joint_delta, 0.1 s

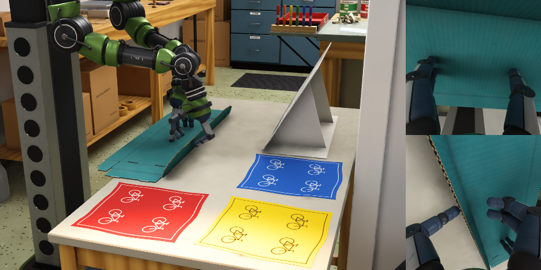R joints -10 1 80 -9 -60 -157, 455 -153 32, -29 5 -96, -94 17 29, 43, tips 0 -31 130, 12 29 130, -12 29 130. L joints -29 -3 81 39 -62 105, 378 -15 16, 0 1 -100, -1 -100 -1, 126, tips 0 76 146, 12 -74 147, -12 -74 147. Torso joints 785. Base. Camera 1026 -1645 621, -31 89 -34, 95 33 -1

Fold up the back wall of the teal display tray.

R499488542495485499501t500500500i500500500m500500500 L496508474493516501492t500495502i500508503m500509503 T499
